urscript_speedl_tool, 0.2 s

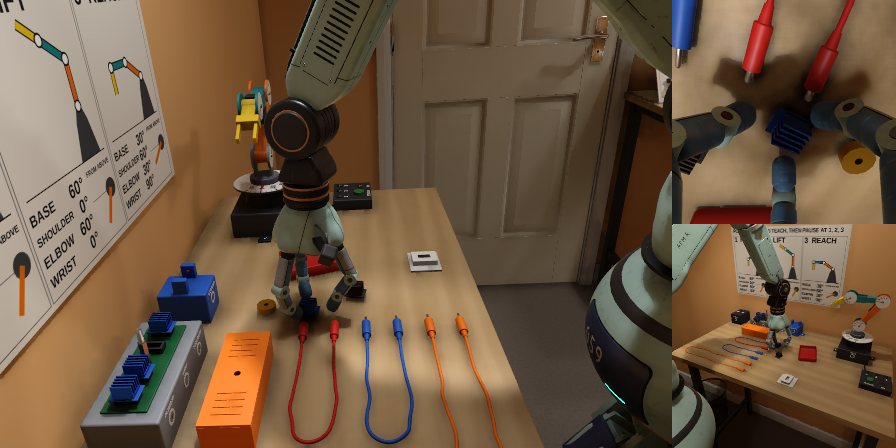R -59 409 608, -4 100 -3, -98 -3 20, 42, tips 0 -30 146, 25 14 146, -25 14 146. Base. Camera 433, -3 43 90, 100 6 0

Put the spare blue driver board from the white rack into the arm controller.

speedl(in_tool([0.005, 0.008, -0.004, 0.01, -0.17, 0.59]), a=5)
rq_move(180)
set_thumb([0.000, 0.000, 0.000])
set_index([0.000, 0.000, 0.000])
set_middle([0.000, 0.000, 0.000])
set_base([0.000, 0.000, 0.00])
